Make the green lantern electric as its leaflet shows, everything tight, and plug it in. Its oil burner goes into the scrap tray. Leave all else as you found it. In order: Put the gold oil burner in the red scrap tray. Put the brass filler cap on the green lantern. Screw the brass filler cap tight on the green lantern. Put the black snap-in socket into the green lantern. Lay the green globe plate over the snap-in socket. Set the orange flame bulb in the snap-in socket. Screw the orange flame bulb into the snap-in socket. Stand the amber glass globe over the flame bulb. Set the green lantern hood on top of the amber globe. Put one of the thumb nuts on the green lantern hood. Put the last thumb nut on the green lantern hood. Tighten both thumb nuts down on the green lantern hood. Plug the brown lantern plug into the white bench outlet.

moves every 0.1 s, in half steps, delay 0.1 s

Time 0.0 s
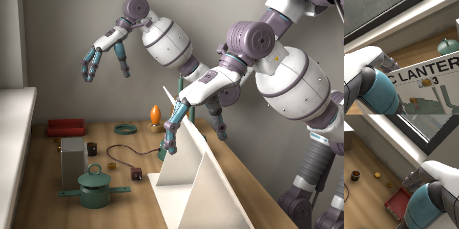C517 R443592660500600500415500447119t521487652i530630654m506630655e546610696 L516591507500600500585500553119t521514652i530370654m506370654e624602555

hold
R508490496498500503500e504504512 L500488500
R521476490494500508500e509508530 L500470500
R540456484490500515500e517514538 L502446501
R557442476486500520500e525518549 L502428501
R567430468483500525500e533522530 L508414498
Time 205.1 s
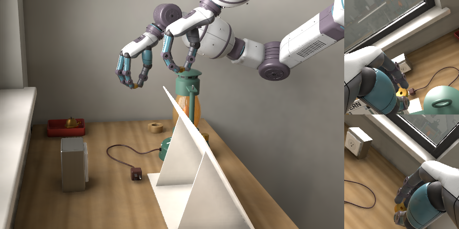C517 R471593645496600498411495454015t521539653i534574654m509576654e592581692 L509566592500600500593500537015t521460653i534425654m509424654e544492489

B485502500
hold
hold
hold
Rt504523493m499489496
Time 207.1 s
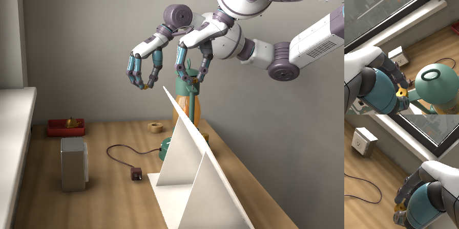C517 R477594645496600498411495454015t522539653i534574654m509575654e601581692 L516575593500600500593500537015t521460653i534425654m509424654e551498490

Rt501523492i498488495m499490495 L499510502
L500506500
Rt502522493i498489496m500491496 Le499494504
Rt502523492m500490496 L500502500
Rt502525492i497488496
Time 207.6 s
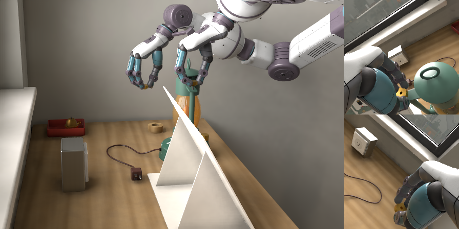C517 R477594645496600498411495454015t521539653i534574654m509575653e601581692 L516577593500600500593500537015t521460653i534425654m509424654e551498490

Rm499489495
R500500500t502524492 L502502501
L502506501
L502508501
L500510500
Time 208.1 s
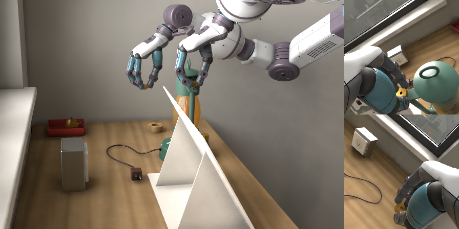C517 R477594645496600498411495454015t521540653i533575654m508575653e601581692 L516578593500600500593500537015t521460653i534425654m509424654e551499491

Rt502523493m500490496 L500508500
hold
L502502501498512499500
L503502499498532499500e505488472
Rt501522493i498489496 L503502499500550500500e510486453
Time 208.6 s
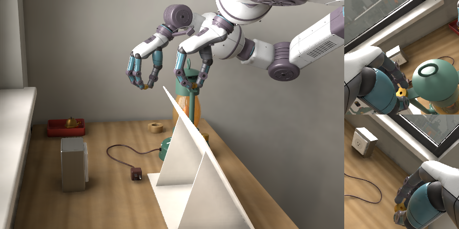C517 R477594645496600498411495454015t521539653i533574654m509575654e601581692 L516579593500600499595500532015t521460653i534425654m509424654e551499490

Rt501521493m500491496 L502502497500556500500e512490443
L502502497500558500500e513496441
Rt501520493 L501504498501556498500e514500440
L499502497503546499500e512500450
Lt502477492m499514494e507502471
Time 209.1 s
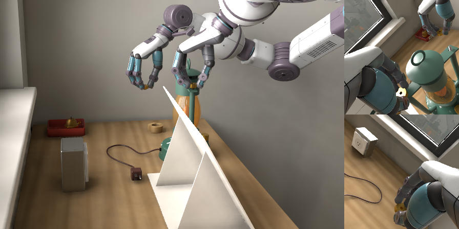C517 R477594645496600498411495454015t521539653i533574654m509575654e601581692 L516579592500600498599500485015t521460653i534425654m509424654e554497478

Rt502522493m499490496
Rt502524492i498488496
hold
R501498498 L501502498t502483495i498509497m499511496
R513486492500498500500 Lt500494499i499503499m500504499
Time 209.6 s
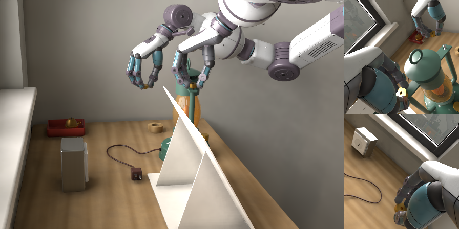C517 R477594645496600498411495454015t521539653i533574654m509575654e601581692 L516579592499600500598501479015t521460653i534425654m509424654e555497474

R528472488500496500500m500489495 L501502498498502499500t500501500i500499500m501500500
R548458479500492500500 Lm500499500
R561444474500490500500 L501504498501500498500t500500499
R570436468500488500500 L497502498508502498500t500501500i500499500m500499500
R572430465498488499500 L491502496515504496500t500503500i500497500m500497500
